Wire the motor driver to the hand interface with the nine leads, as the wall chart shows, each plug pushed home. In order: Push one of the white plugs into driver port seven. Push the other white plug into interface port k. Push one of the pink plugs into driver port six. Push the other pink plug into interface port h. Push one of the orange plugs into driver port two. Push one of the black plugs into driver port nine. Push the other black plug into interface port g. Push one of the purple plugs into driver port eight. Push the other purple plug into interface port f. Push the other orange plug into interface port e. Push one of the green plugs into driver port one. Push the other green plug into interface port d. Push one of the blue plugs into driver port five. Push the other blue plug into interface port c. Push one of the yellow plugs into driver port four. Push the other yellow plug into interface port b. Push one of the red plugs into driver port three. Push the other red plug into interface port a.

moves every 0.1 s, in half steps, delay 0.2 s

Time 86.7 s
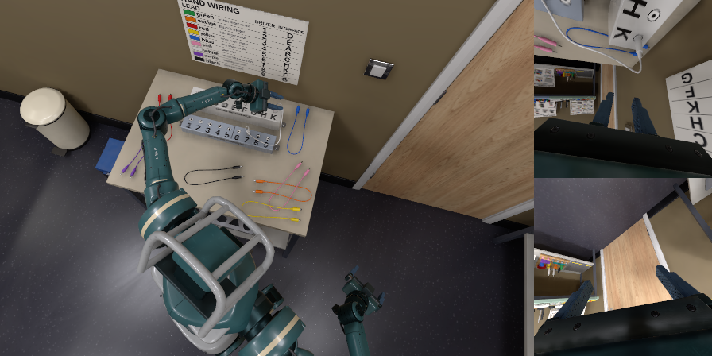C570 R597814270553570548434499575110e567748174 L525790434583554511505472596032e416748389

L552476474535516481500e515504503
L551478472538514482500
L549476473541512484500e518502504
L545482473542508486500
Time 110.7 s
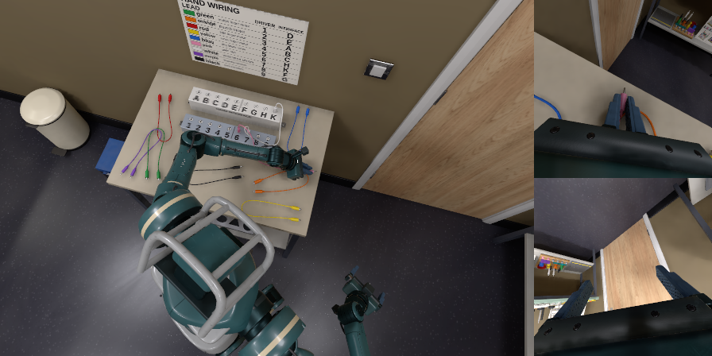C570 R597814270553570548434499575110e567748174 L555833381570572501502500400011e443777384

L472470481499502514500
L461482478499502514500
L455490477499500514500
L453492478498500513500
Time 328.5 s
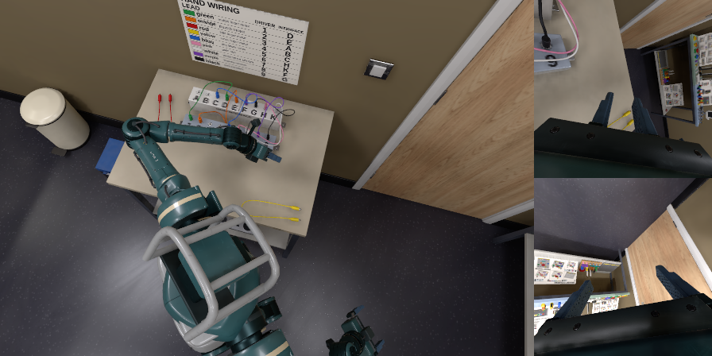C570 R594814236563570533455499589110e541748150 L518799379571570496552443436034e405752382

L528524464521528497500
L527524462521528497500
L525524463521528497500
L523524462521530497500
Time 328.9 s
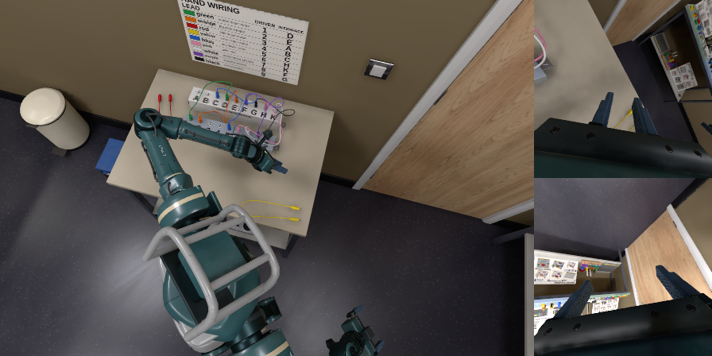C570 R594814236563570533455499589110e541748150 L525804371571570492535456418034e414748388

L522524461521530497500
L519526460521528497500
Re500498500 L517528456520528496500e548506512
L515530453520528496500
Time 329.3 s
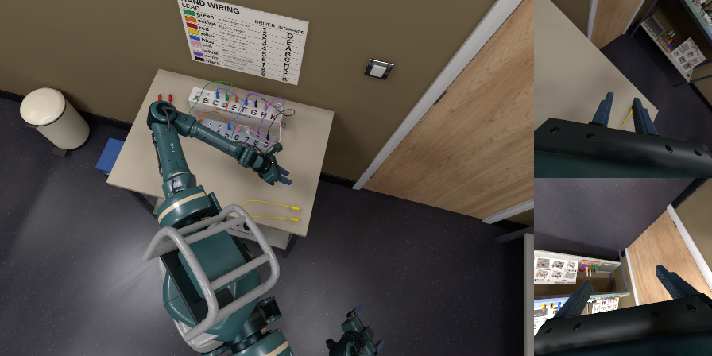C570 R594814236563570533455499589110e541748150 L530809362570571488514470406034e425745393

L512532452520530496500
L511532450520530496500
L511536449520528496500
L510534451520526496500
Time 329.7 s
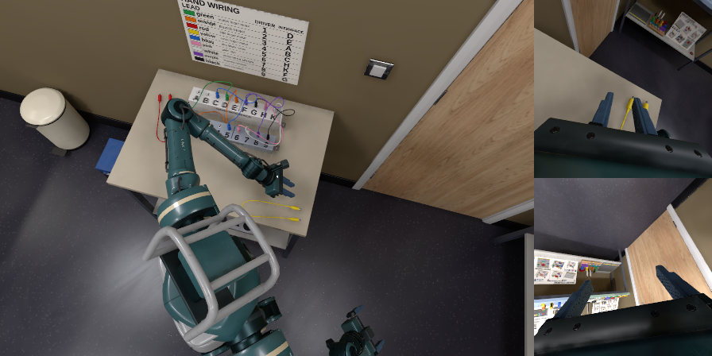C570 R594814236563570533455499589110e541748150 L534816352569571484492486401034e436747395

L504520470511518496500
L501506490
L497502499500500500500
L500500500
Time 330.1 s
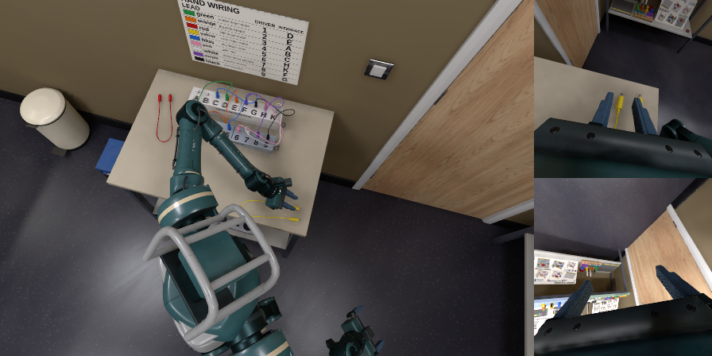C570 R594814236563570533455499589110e541748150 L536822343568571481473500404034e446751396

hold
L501502502500500500503
L504518500
L508534498500502500492
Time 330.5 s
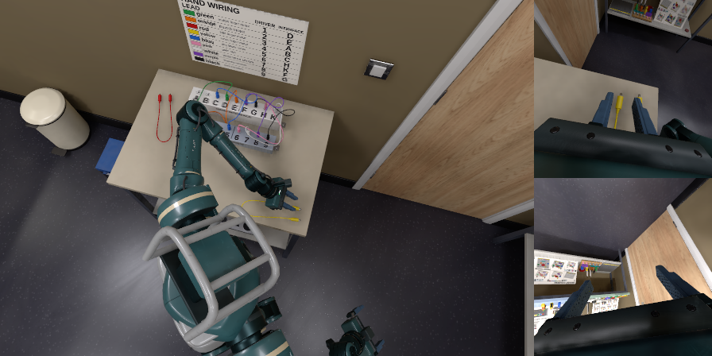C570 R594814236563570533455499589110e541748150 L536822342568571481473500404034e447751396

L511540499
L511540499500502500500
L506532499
L503524501
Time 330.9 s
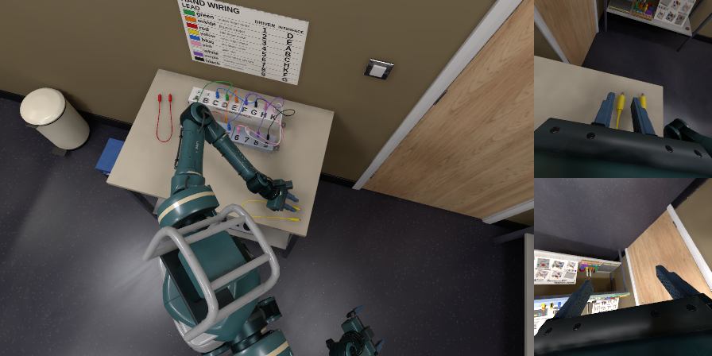C570 R594814236563570533455499589110e541748150 L537828342568571480472500404028e450754396

L500514500
L500508500
L500504500
hold
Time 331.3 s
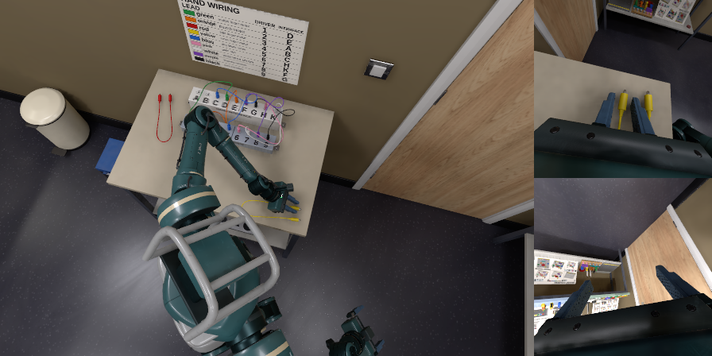C570 R594814236563570533455499589110e541748150 L538834342568571480472500404028e452757395

hold
L500500500500500500472
hold
hold
hold
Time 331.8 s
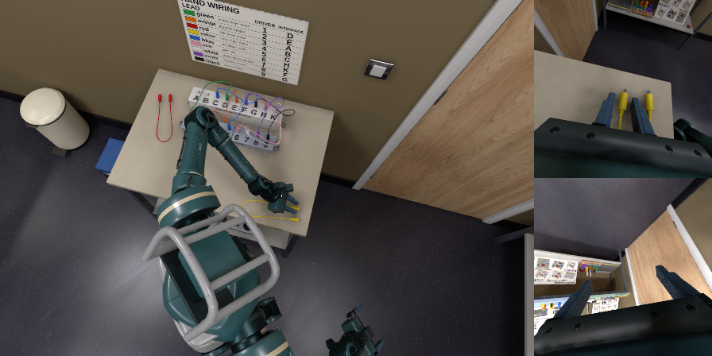C570 R594814236563570533455499589110e541748150 L538835342568571480472500404028e452758395

hold
hold
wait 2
L500466509496494502500
L502432520492486502500
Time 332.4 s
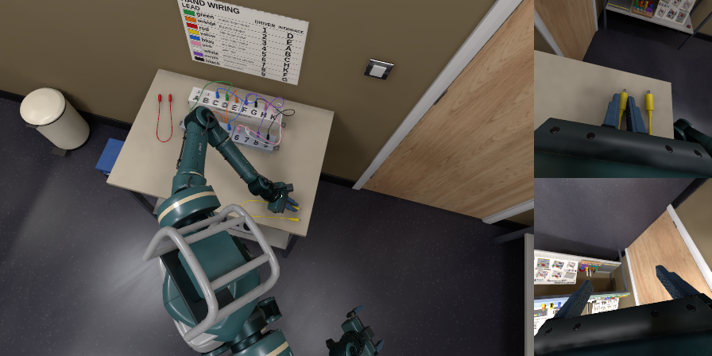C570 R594814236563570533455499589110e541748150 L538835342568571480472500404012e452758395

L502426529489480504500
L499436535484476504500
L491446542480472504500
L485456543480470504500
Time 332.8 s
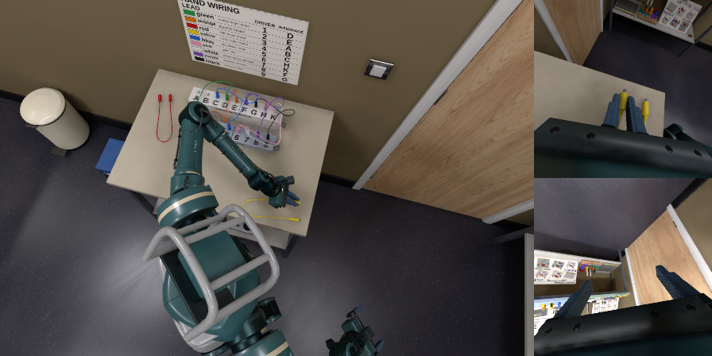C570 R594814236563570533455499589110e541748150 L538823346568571483481494402012e447751396

L479466541479470503500
L477472540479470503500
L477474542479470503500
L477478540477470504500
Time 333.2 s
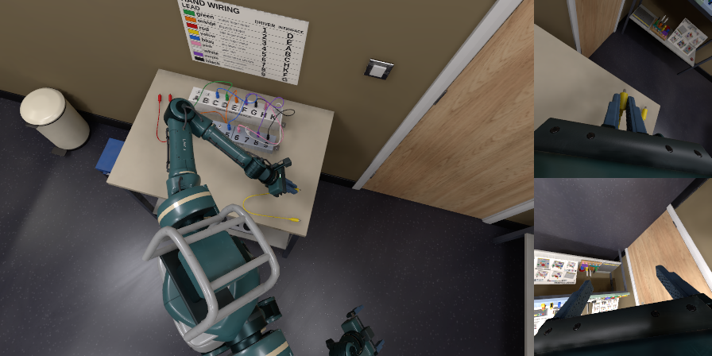C570 R594814236563570533455499589110e541748150 L535813355570571487504478403012e435747395

L475480537477470504500
L474482535479470503500
L474482535479470503500
L474484532479472503500
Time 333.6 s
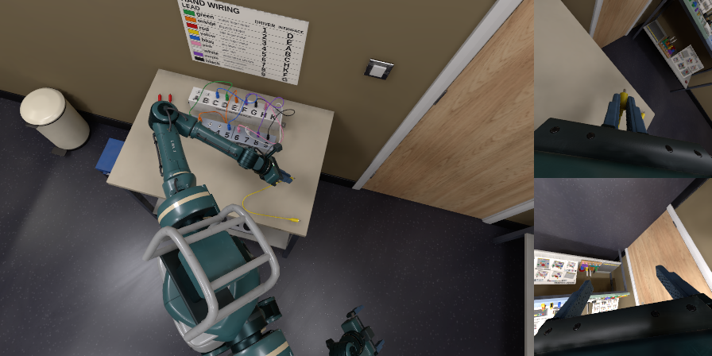C570 R594814236563570533455499589110e541748150 L529808364570570491526462411012e423747392

L475486530478472501500
L475486530478470501500
L475486530478470501500
L474488528479470500500
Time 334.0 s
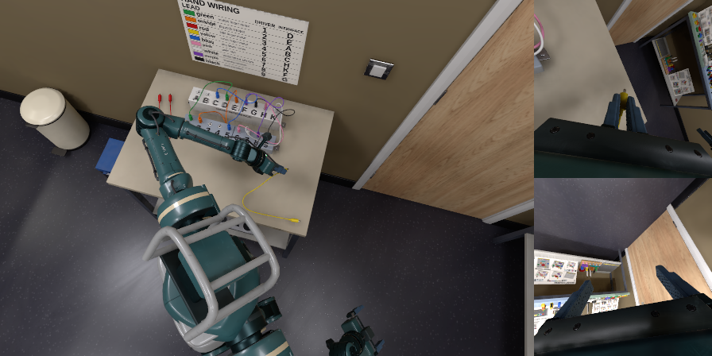C570 R594814236563570533455499589110e541748150 L524804371571570495545449427012e413747388

L474488528479470500500
L473488526478470501500e469512476
L475488525478470501500
L475488525478470498500
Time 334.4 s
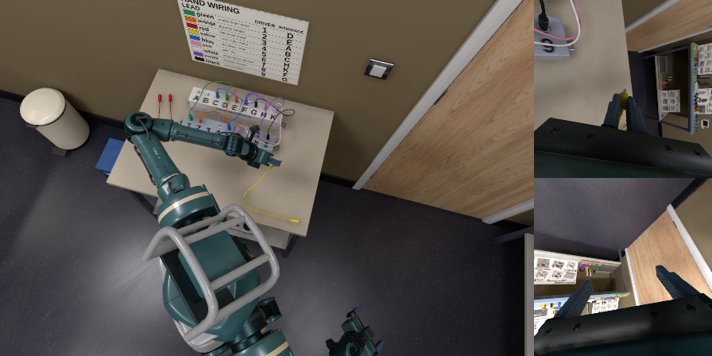C570 R594814236563570533455499589110e541748150 L518801377572570500560438449012e405748383

L472490524478470498500
L472490524478470498500
L472492524477470499500
L472492524478472498500
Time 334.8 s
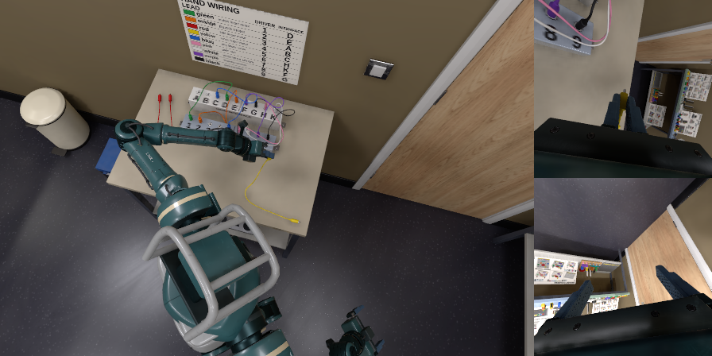C570 R594814236563570533455499589110e541748150 L512799383572569504568431475012e398750378

L471492523478472498500e477514474
L471494523478470498500
L471494523477470496500
L471496523477470496500
